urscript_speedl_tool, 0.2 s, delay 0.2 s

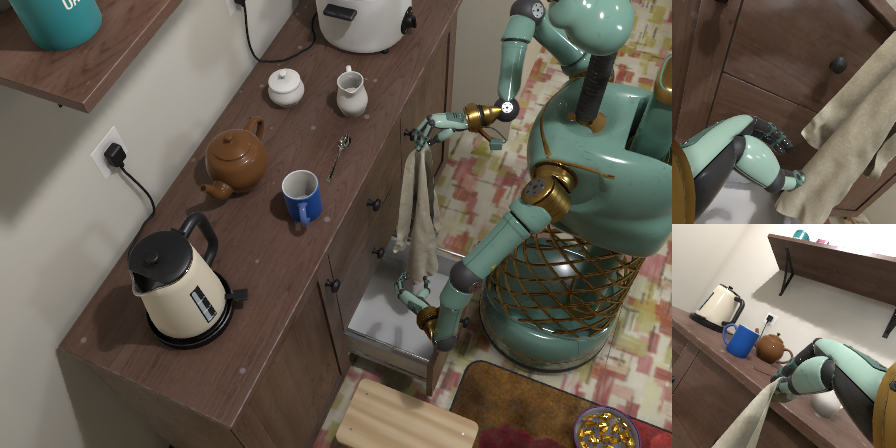R 72 1207 978, -66 71 -25, -75 -64 15, 0, tips 12 34 106, 17 41 105, 2 39 106. L 53 1561 839, 22 30 93, 97 0 -23, 35, tips 13 -16 104, 18 -63 105, 3 -63 105. Camera 2068, -8 84 54, 100 10 0

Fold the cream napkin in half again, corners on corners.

speedl(in_tool([0.000, 0.000, 0.000, 0.00, 0.00, 0.00]), a=5) # right
rq_move(255) # right
set_thumb([0.000, 0.000, 0.000]) # right
set_index([0.000, 0.000, 0.000]) # right
set_middle([0.000, 0.000, 0.000]) # right
speedl(in_tool([0.000, 0.000, 0.000, 0.00, 0.00, 0.00]), a=5) # left
rq_move(144) # left
set_thumb([0.000, 0.000, 0.000]) # left
set_index([0.000, 0.000, 0.000]) # left
set_middle([0.000, 0.000, 0.000]) # left
